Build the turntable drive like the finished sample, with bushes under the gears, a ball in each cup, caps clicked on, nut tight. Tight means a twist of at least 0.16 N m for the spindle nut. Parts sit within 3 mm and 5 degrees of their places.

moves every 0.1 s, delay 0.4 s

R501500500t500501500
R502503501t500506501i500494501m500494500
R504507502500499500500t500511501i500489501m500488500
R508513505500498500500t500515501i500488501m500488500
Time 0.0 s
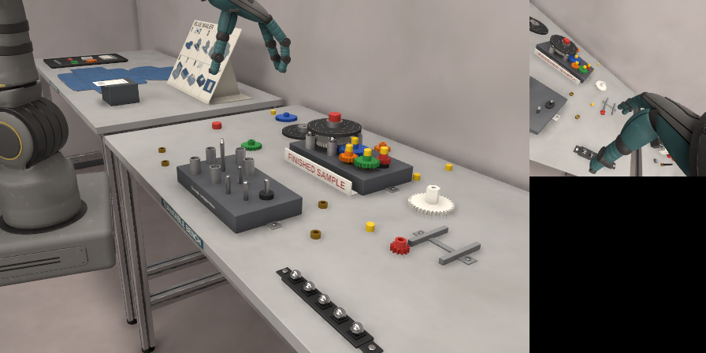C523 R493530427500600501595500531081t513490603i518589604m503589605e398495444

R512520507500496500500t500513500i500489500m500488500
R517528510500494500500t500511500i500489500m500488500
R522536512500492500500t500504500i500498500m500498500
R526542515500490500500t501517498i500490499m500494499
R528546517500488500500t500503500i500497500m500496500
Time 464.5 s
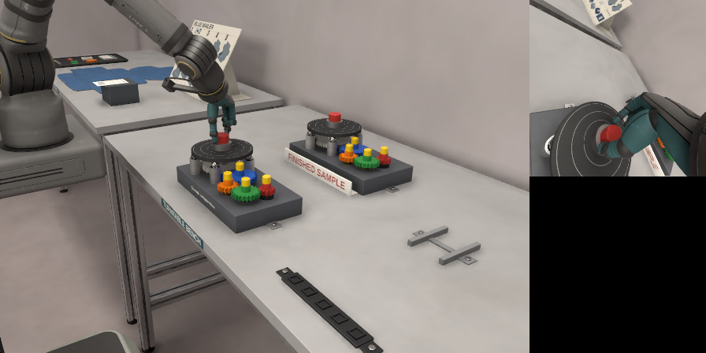C523 R475582505499600501545499589024t513508604i513554605m506536562e404488476

Ri500496500
Ri501495500
Ri501495500
Ri501495500
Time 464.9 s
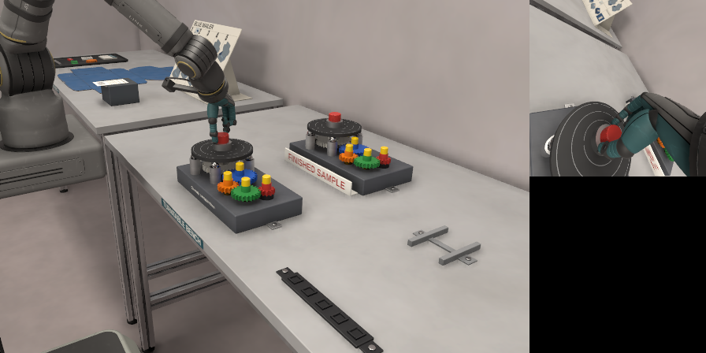C523 R475582505499600501545499589022t513508604i513550605m506536562e404488476

Rt500513499i501491496m500500499
Rt501521497i503485492m500500497
Rt501521497i503485492
R501499500t501524496i503483492m500500497
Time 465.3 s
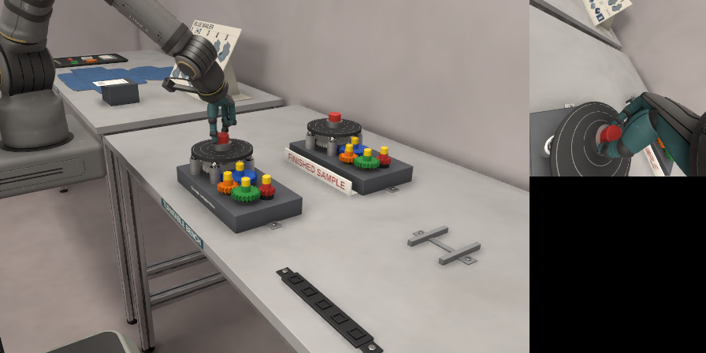C523 R475582505499600501545499589021t513508604i514546606m506536562e404488476

Rt502527494i504480490m500500497
Rt503530493i505477488
Rt503533491i505474485m500500497
R501499500t503536489i506471482
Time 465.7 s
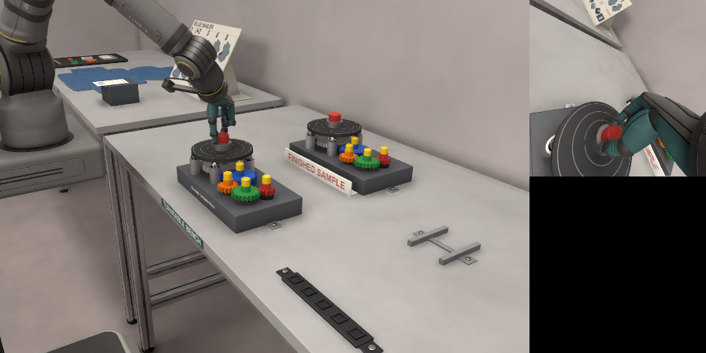C523 R475582505499600501545499589017t513511604i514544604m506537559e404488476

Rt504539487i507470479m500500497
hold
Rt504538487
Rm500501499
R501499500
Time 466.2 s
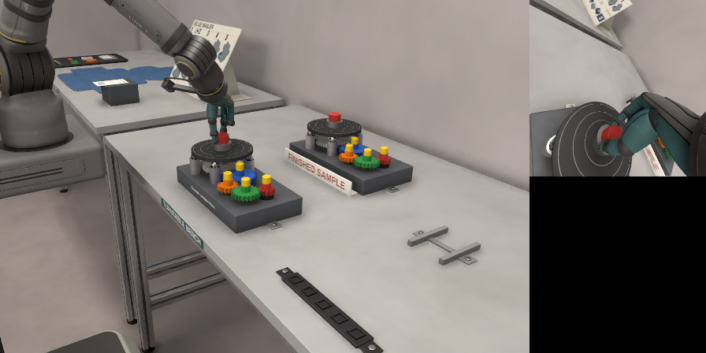C523 R475582505499600501545499589015t512512604i514543605m506537555e404488476

hold
hold
hold
hold
hold
R501499500
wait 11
R500499500500501500500
R500499500500503500500
R501499500500504500500
R501499500500505500500
R503498499500505500500
R503498498500505500500t500535487i506472481m500500499
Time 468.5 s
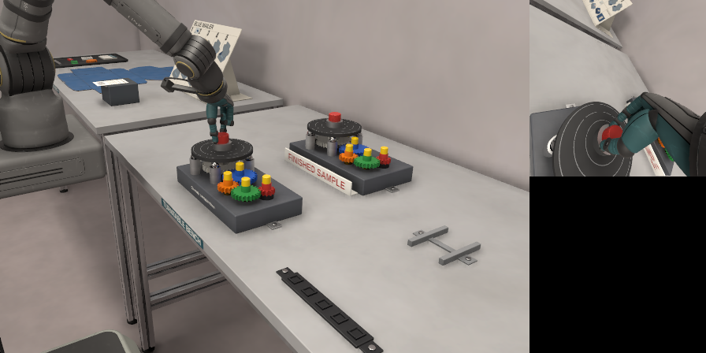C523 R475582505499600501546499589015t512513604i514543605m506538553e404487476

R503498495500506500500t498522490i505475483
R503499496500506500500
R502499497499506499500t494496503i499507503m499499510
R502500498499506500500t494499503i499508502
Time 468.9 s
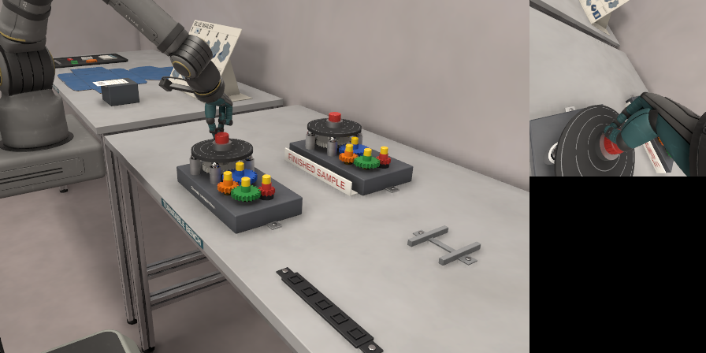C523 R474582507499600501550499587000t519530601i515536602m506538553e403487477

R502500497499506500500t494501502
R502501498500505500500t494503501
R502501498500505500500t494503501i499502501
R502501499500505500500t494503501i499502501
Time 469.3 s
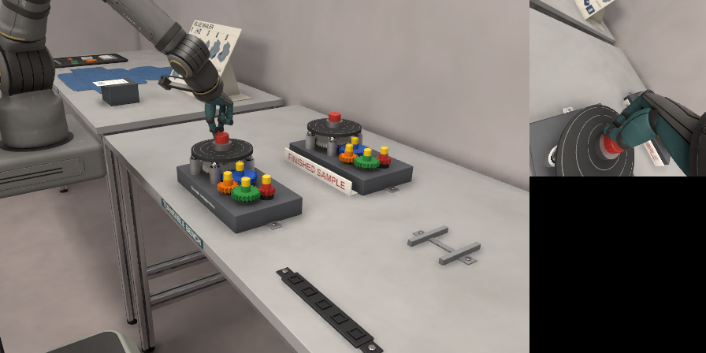C523 R474582506499600501555499583000t519531603i515541605m505536560e402486478

R502501499500505500500t494504500
R502501499500505500500t495509497i502490497m500500499
R502501499500505500500t497522489i505477489m501500497
R502500499500506500500t499533480i507467479
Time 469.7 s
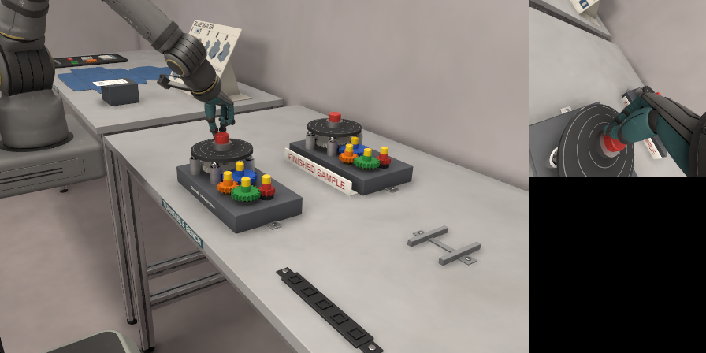C523 R474582506499600501560500580000t519532605i514545606m505537562e401485479

R502500499500506500500t500530481i507469478m500500497
R501499499500506500500m500500497
R500499498500505500500t498526483i507471479
R500499498500505500500m500500497
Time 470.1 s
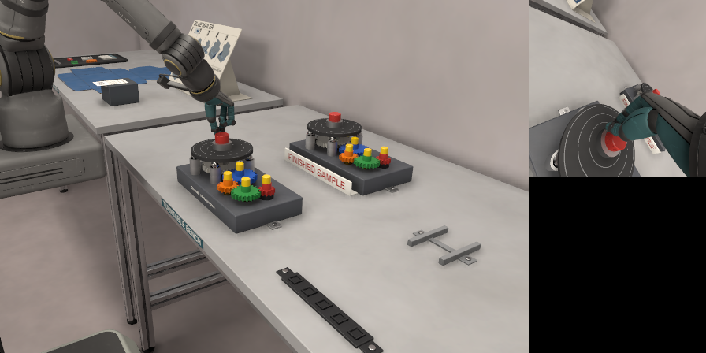C523 R474582506499600501564500577000t519540602i514540605m505537560e400485480

R500500499500499500500
Rm500500497
hold
Rm500500498
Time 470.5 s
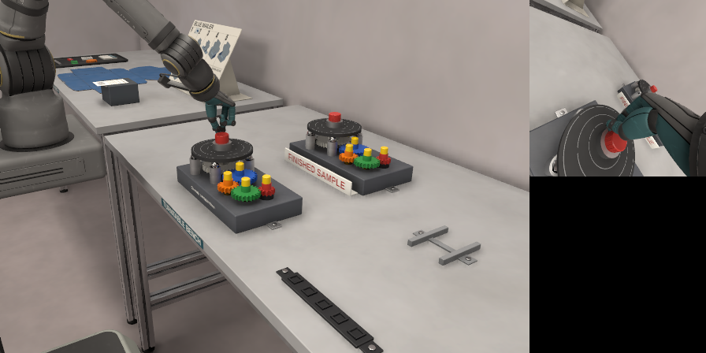C523 R474582506499600502569499573000t520541602i515539604m505537557e400484480

Rm500501498
Rt499525484i506473481m500501499
Rt496511493i503486491m500500502
Rt492486502i499511501m500500505
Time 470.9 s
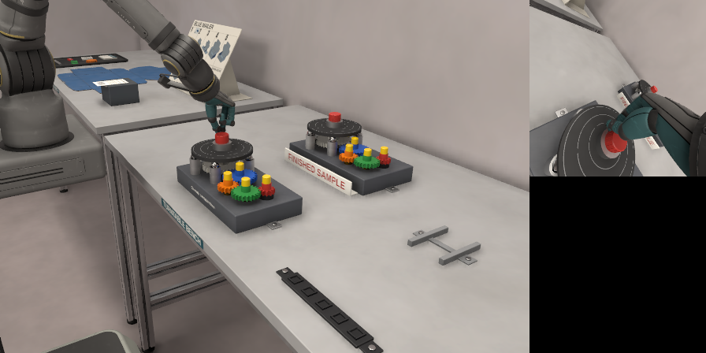C523 R474582507499600502567499574000t521541602i515539604m505537554e400484480

Rt491471503i498529502m500498507
Rt492472503i498527502m500499507
Rt494475501i499521500
R501500499t494480500m500500502
Rt496489499i500503500m500501501
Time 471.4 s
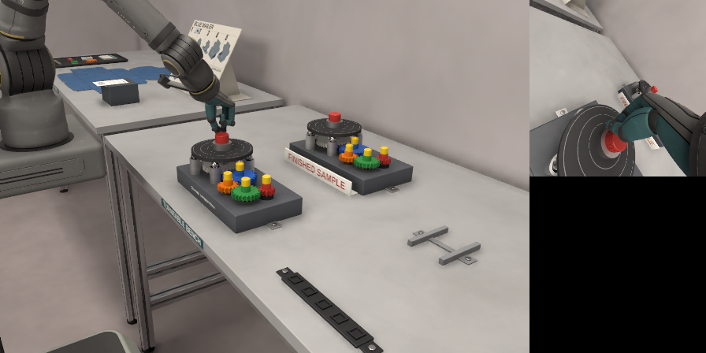C523 R474582506499600502567499574000t518533603i514548605m505537558e400484480

Rt499498500
Rt501503500
hold
hold
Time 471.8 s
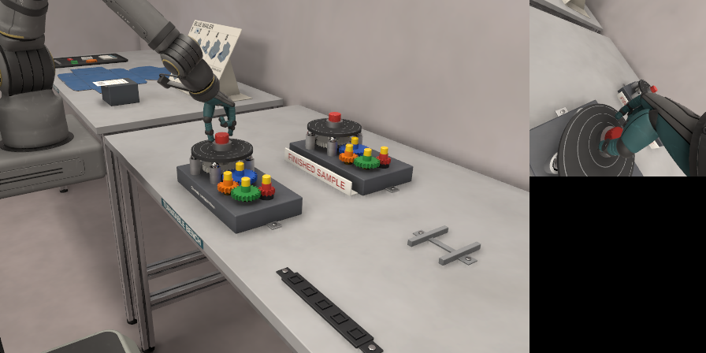C523 R474582506499600502567499574033t512507604i513568605m505536562e400484480

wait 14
R500500500500494500500
R500500500500488500500
R500501500500483500500
R501500499500481500500
R500501500500480500500
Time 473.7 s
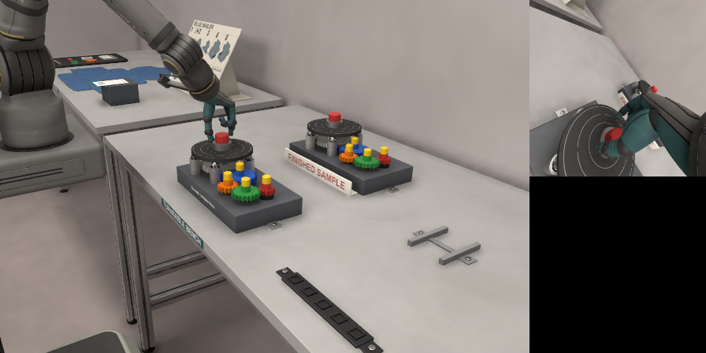C523 R474582506499600502567499574030t513510604i513568605m505537563e400484480

R501500500500480500500
R500500500500480500500
R500500500500480500500
R501499500500480500500
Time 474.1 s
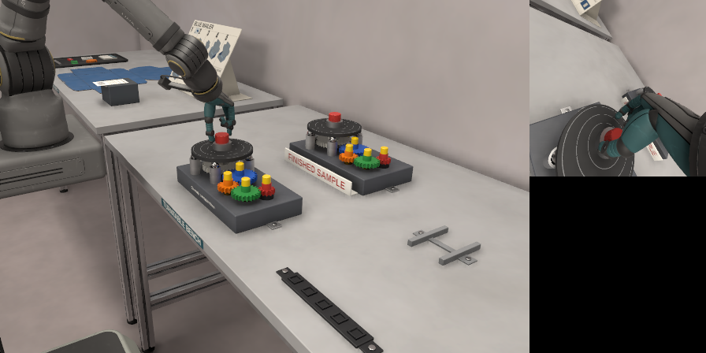C523 R474582506499600501553499585030t513510604i513568605m505537563e403486477

R501500501500480500500t498501500
R501499501500481500500
R501499501500482500500t496502500
R501499501500486500500
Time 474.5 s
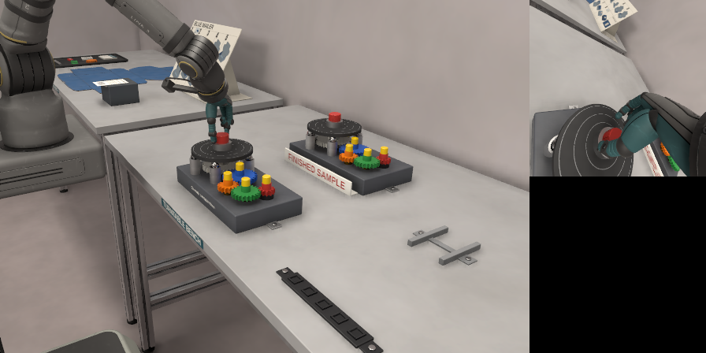C523 R474582506499600501534499594030t514509604i513568605m505537563e406489475

Rt495503500
Rt495504500
Rt494504500
Rt493505500
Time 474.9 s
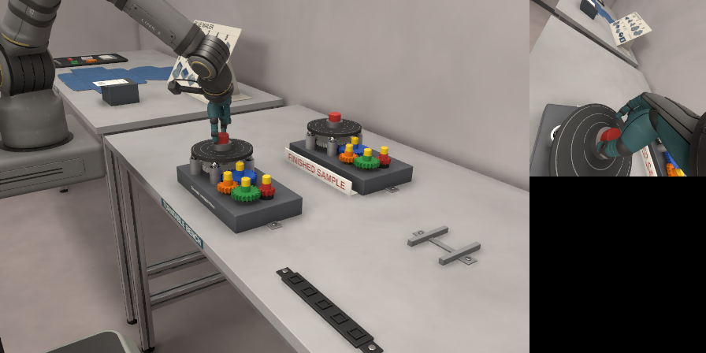C523 R474582506499600501513499599032t515508604i513568605m505537563e410492474

hold
Rt496501500i500495500
R502500501t497499500
R502500500i500495500
R501500500t498499500i500494500
Rt498498500i500494500
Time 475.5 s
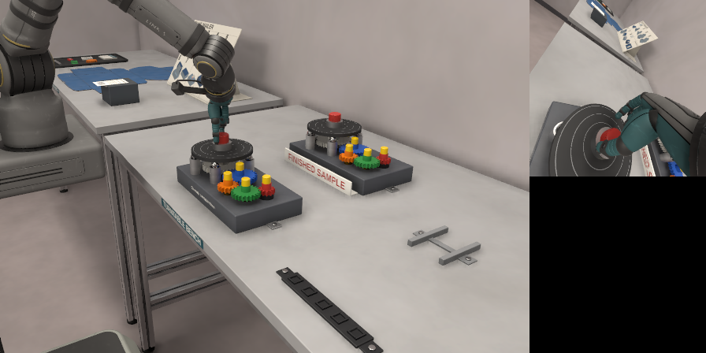C523 R473582506499600501508499600031t515508605i513567606m505537563e410492474

Ri500494500
Rt499498500i500494500
Rt499498500i500494500
Rt499498500i500494500
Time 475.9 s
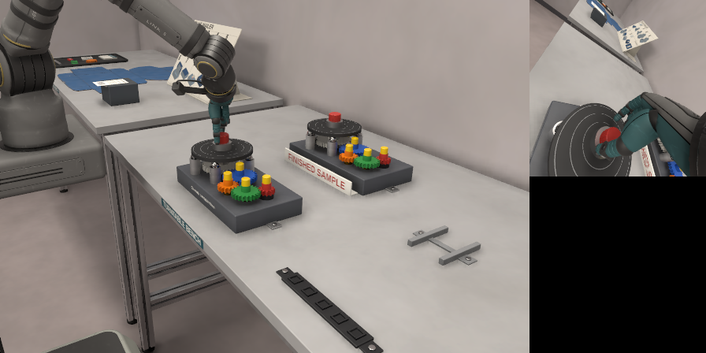C523 R474582506499600501508499600030t514505605i513560606m505537563e410492474

Rt499497500i500494500
Ri501494500
Rt500497500i501494500
Rt500497499i501493499
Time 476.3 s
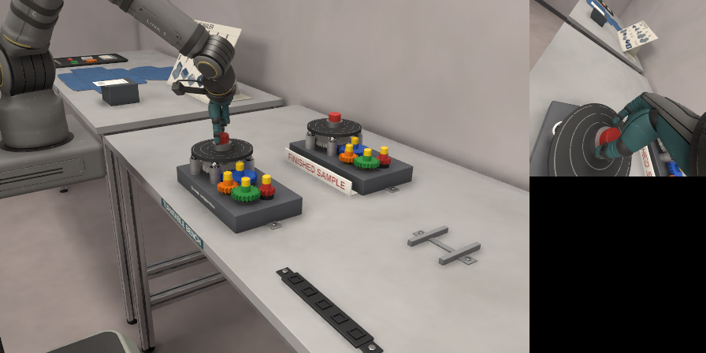C523 R474582506499600501508499600029t513503605i513553606m505537563e410492474

Rt500497499i500494499
Rt500508501i501491497m500500499
Rt500501500i500499500m500499500
Rt501504500i500502501m500499500
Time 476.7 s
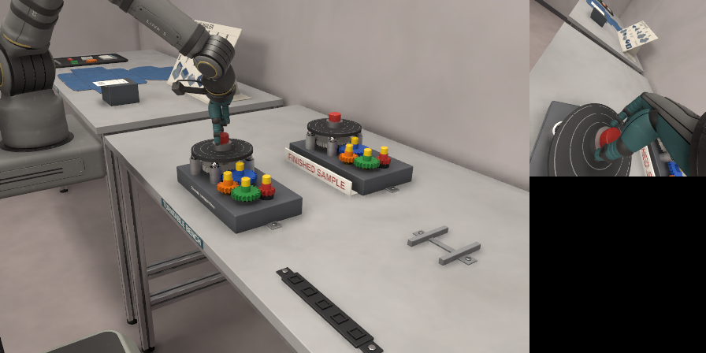C523 R474582506499600501508499600029t512500605i514546606m505537563e410492474

Rt500501499
Rt500503499i500501500
Rt500505500m500501500
Rt500507500
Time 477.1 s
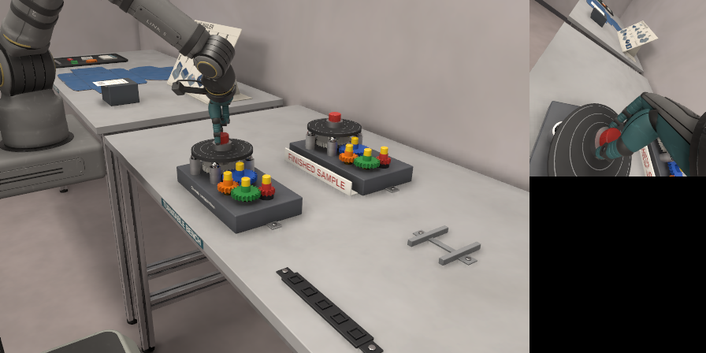C523 R474582506499600501508499600024t513503605i514544606m505536562e410492474

Rt500507500i500496499
Rt501519498i503484493m500500498
Rt502529495i505476487m500500497
Rt502530494i505476485
Rt502532493i505476485m500500497
Rt503534491i506474482m500500497
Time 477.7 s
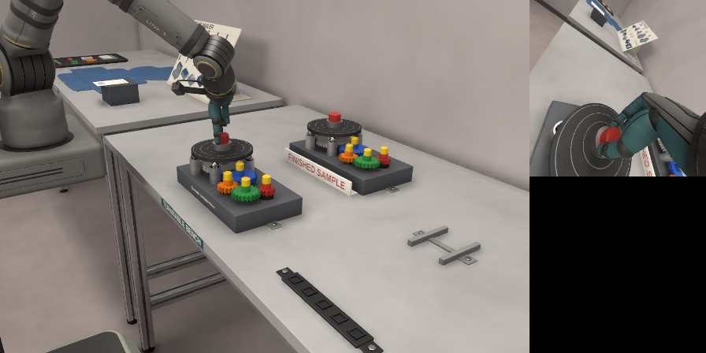C523 R474582506499600501508499600019t513507604i514542605m505537562e410492474

Rt503537490i506473481
R501499500t503539488i507470479m500500497
hold
Rm500500498
R504498500t500535486i507473478m500500498
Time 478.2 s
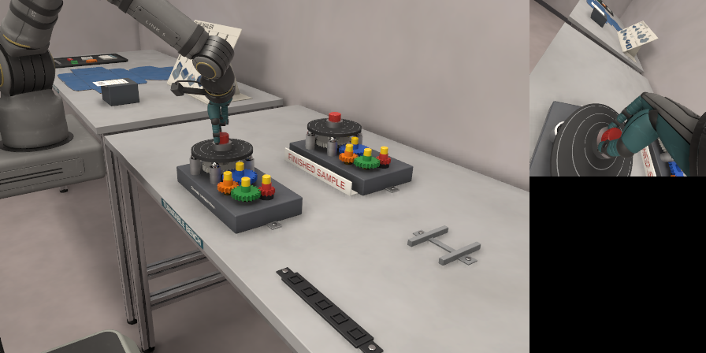C523 R473583506498600501509499600015t514510604i515539604m505537558e410492474

R503499498t498528487i505478481m500500498
R502499498m500501498
R501499498t497528487
hold
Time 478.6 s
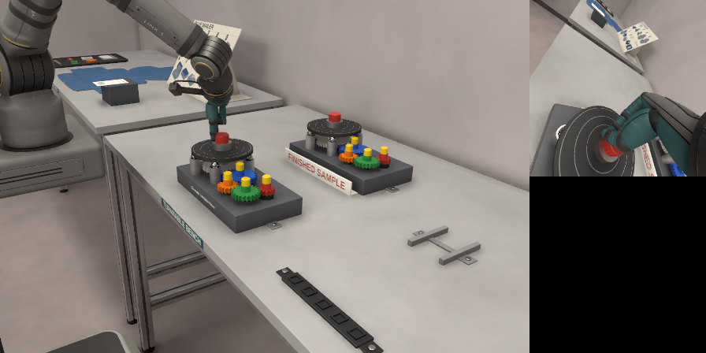C523 R472582507498600501509499600000t519526603i516531601m505537555e410492474

Ri505480484
R501499499t495524488
R501500500500500500500
hold
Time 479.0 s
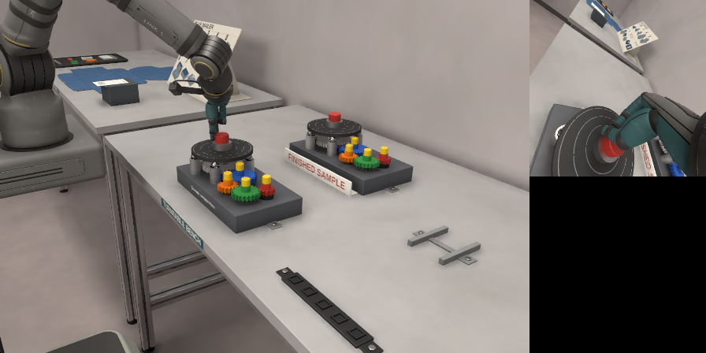C523 R472582506498600501509499600000t522529602i516531601m505538553e409492474

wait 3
Rt495521490
Rt496517492i503485489m500500501
Rt494502500i500505501m500499504
Rt492482504i497526505m500499508
Rt491477503i497535504
Rt491480502m500500506
Rt492483500i499517500
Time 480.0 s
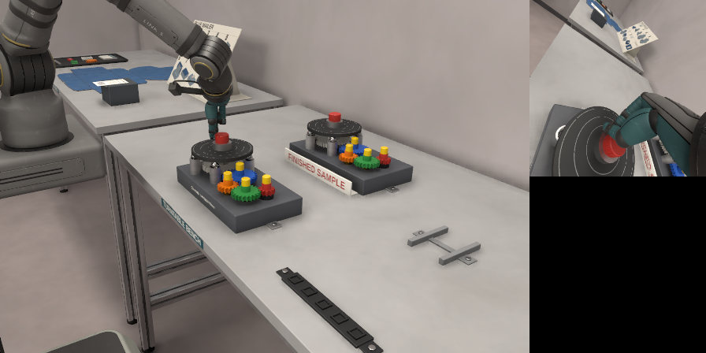C523 R472583507498600501509499600000t523533601i516531601m505538553e409492474

Rt492489500
Rt494493499
Rt495496499
hold
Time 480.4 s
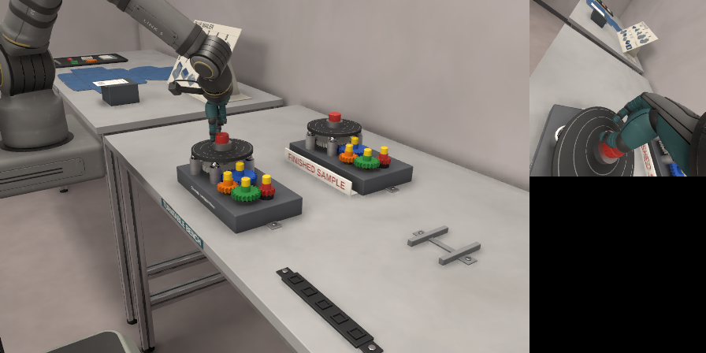C523 R472582506498600501509499600024t517514605i513565606m505537562e409492474

Rt499500500
Rt500502500
Rt501503501
Rt502505501
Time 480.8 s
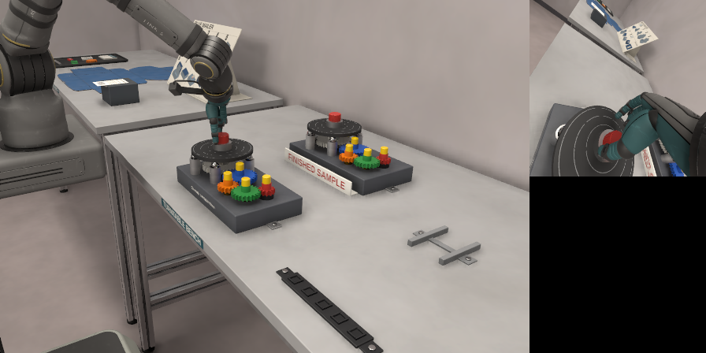C523 R472582506498600501509499600035t510505604i513568605m505537563e409492474

Rt502505501
Rt502505500
Rt502505500
hold
Rt501505500
Rt501505500
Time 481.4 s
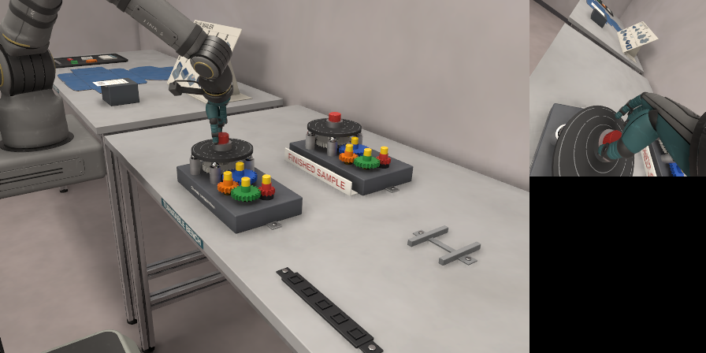C523 R472582506498600501509499600032t512508604i513568605m505537563e409492474

hold
Rt501505500
hold
Rt500505500
Rt500505500
hold
Rt500505500
Rt499505499
hold
Rt499505499
R500500501500501500500
R500500501500507500500
R500500500500513500500
R500500500500518500500t499505500
R501500500500521500500t498504500
R501499500500521500500
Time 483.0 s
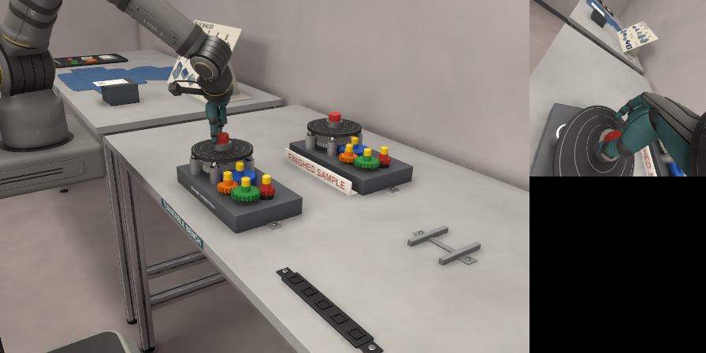C523 R472583506498600501509499600030t513510604i513568605m505537563e409491474

R501499501500522501500t499501500
R500499501500521501500
R500500500500521500500t500498501
R500500500499521500500t501497500
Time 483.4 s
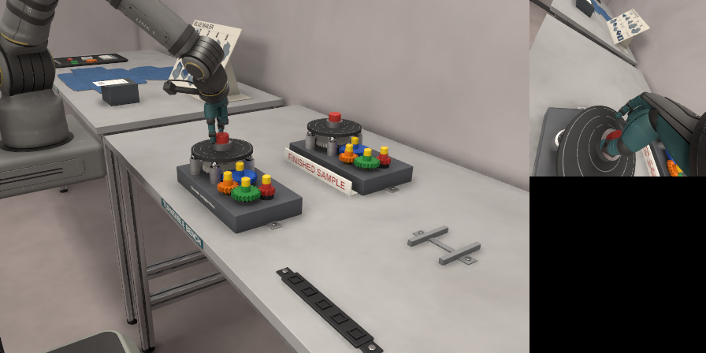C523 R472583506499600502528499596027t512513604i513568605m505537563e405489475

R501500499499521500500t501497500
R501499500500521500500t501498500
R501499500500520500500
R501499500500514500500t500499500
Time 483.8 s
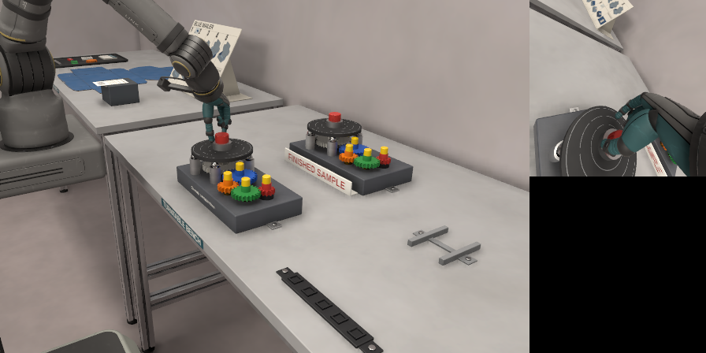C523 R472582506498600502549499587027t512513605i513568605m505537563e402486478

R501500500
hold
hold
Rt500501500
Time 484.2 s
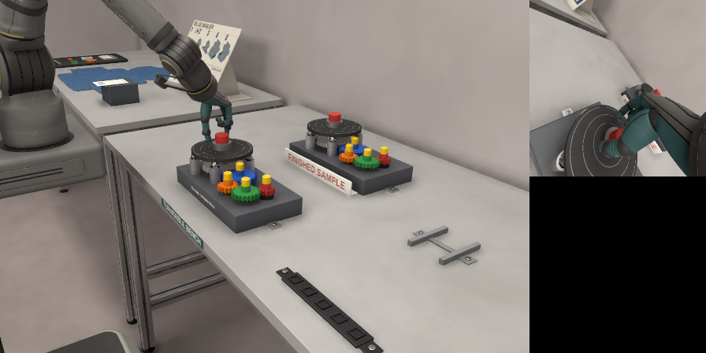C523 R472582506499600502568499574029t513511604i513568605m505537563e398483481

Rt500505500i499495500
hold
Rt500505500i500495500
Rt500504500i500495500
Rt500504500i500495500
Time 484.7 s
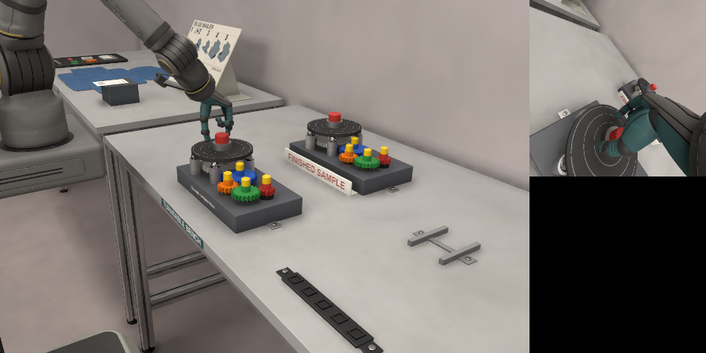C523 R472582506499600502570500571029t512510604i513568605m505537563e398483481

Rt500504500i500495500
Rt500504500i500495500
Rt500504500i500495500
Rt500504500i500495500
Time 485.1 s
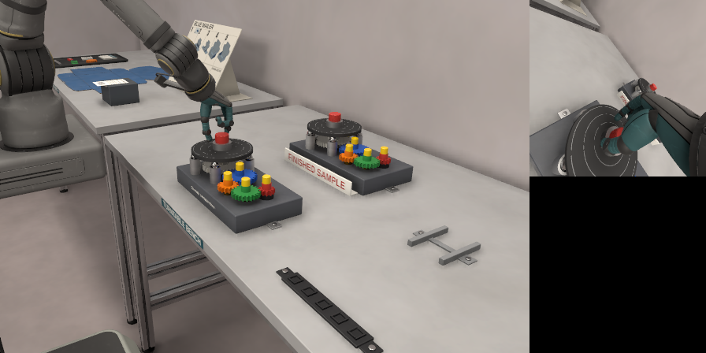C523 R472582506499600502570500571021t513516604i513562605m505537563e398483481

Rt500504500i500494500
Rt500505500i501494500
Ri501494500
Rt500504500i501494500
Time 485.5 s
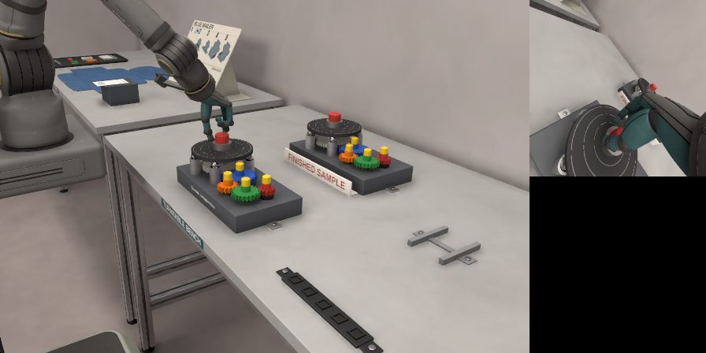C523 R472582506499600502570500571013t513520605i513556605m505537563e398483481

Rt500505500i501494500
Rt500505500i501494500
Rt500505500i501495499
Rt500505500i500497499
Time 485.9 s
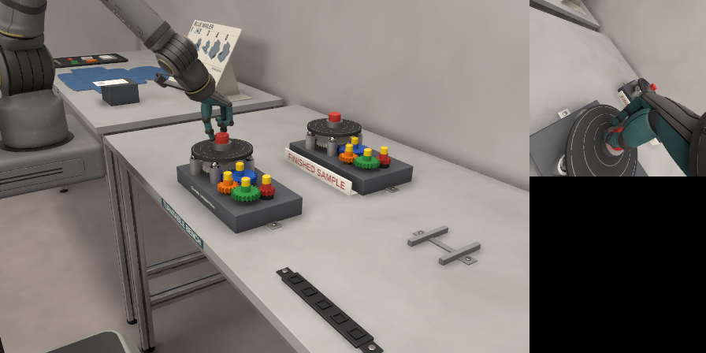C523 R472582506499600502570500571005t513525605i513549606m505537563e398483481

Rt500506500
Rt499506500
Rt499505498i500497499
Rt501517493i503484493m500500498
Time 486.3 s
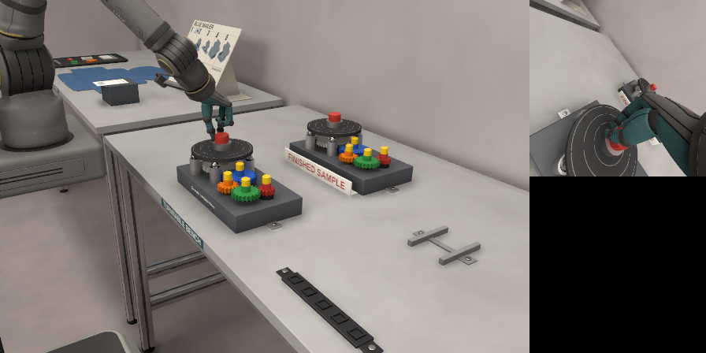C523 R472582506499600502570500571000t513530605i515543605m505537563e398483481

Rt503528485i506473485m500500497
Rt504534479i507467478
Rt504533480m500500497
Rm500500497
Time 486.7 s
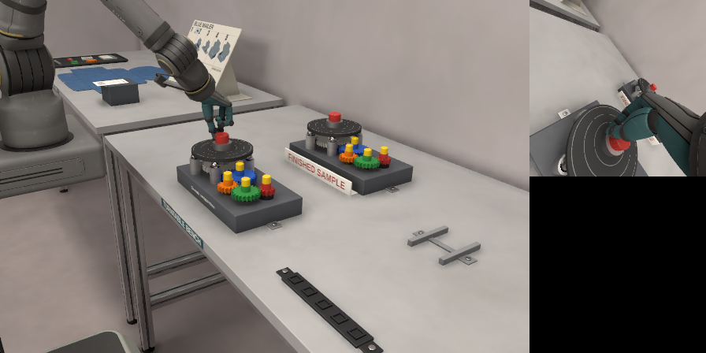C523 R472582506499600502570500571000t513534605i514543605m505537563e398483481

Ri507469478
Rm500500497
R502499498
R502499498i506473480m500500498
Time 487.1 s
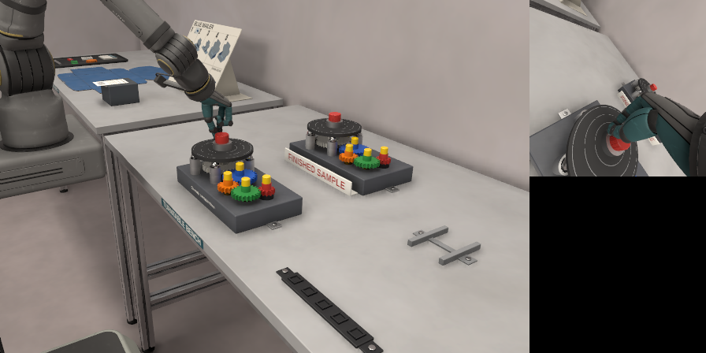C523 R472582507499600502570500571000t511535604i515540605m505537559e398483481

R502499499m500500498
R501499500t508523485i504484487m500500498
R501499500t508521487i504486489m500500498
R501499500t505508498i500499500m500500499
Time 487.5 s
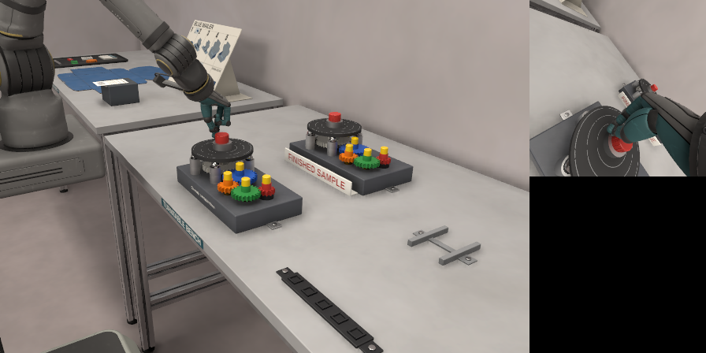C523 R471582507498600502570500571000t508541602i516532601m505537556e398483481

Rt506511496i501496498m500500501
R500500500t506512495i502492495m500499501
Rt506505499i501497498
Rt505501500i500499500m500499501
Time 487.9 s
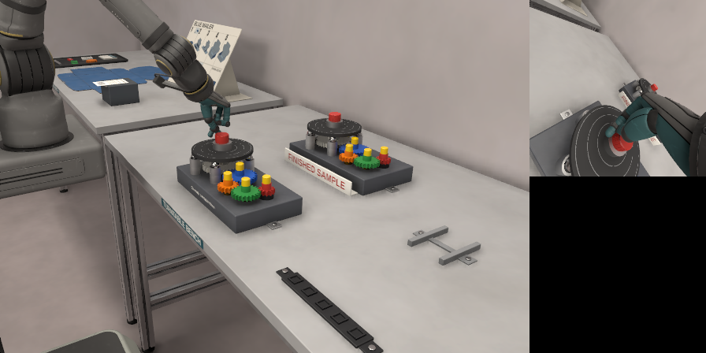C523 R472583507499600502570500571000t509547599i517528599m505538554e398483481

Rt505497502i499505502m500499502
Rt504492503i498510504m500499503
Rt504493503m500499504
Rt508526484i505477483m500500501
Rt509526484m500500498
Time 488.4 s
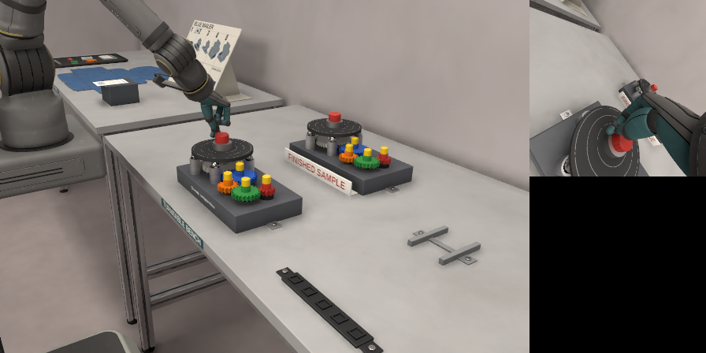C523 R471583507499600502570500571000t508544601i516533602m505537556e398483482

Rt504492503i498510504
Rt505490505m500499501
Rm500498503
Rm500499504
hold
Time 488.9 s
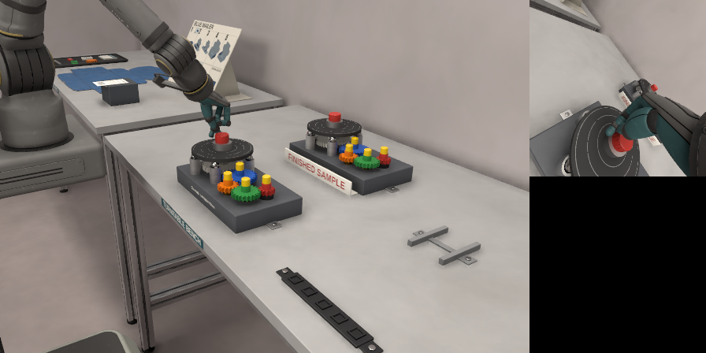C523 R471583507499600502570500571000t508548599i518524596m505538557e398483482

Rm500500503
R501500499500501500500
R501500499500502500500
R501500499500504500500m500499503
R501500498500505500500
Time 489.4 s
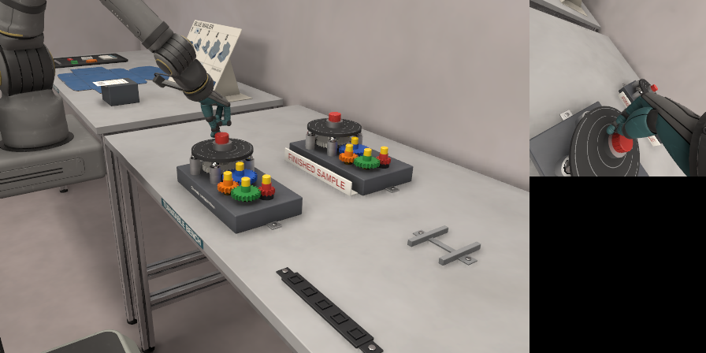C523 R471582507499600502570500571000t508544602i516533602m505537559e398483482

R501500498500506500500
R500500498500506500500m500500502
R500500498500506500500
R500500498500505500500
R501500498500505500500
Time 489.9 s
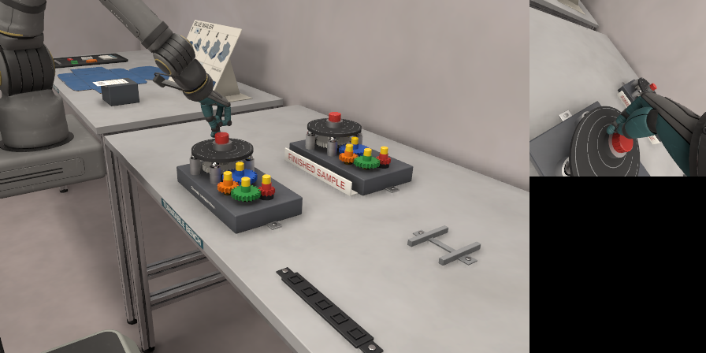C523 R471582507499600502573500569000t508544602i516533602m505537560e397483482

R501500498500505500500
R501500498500506500500
R501500498500506500500
R501500498500506500500
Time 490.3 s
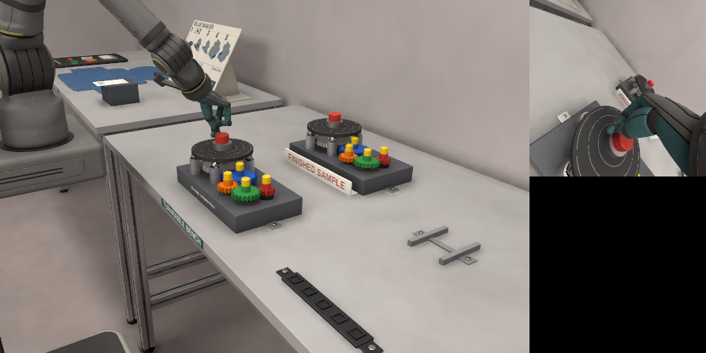C523 R471583507499600502577500564000t508544602i516533602m505537561e396482483

R501500498499506500500
R501500498499506500500
R501500498500506500500
R501500498500506500500
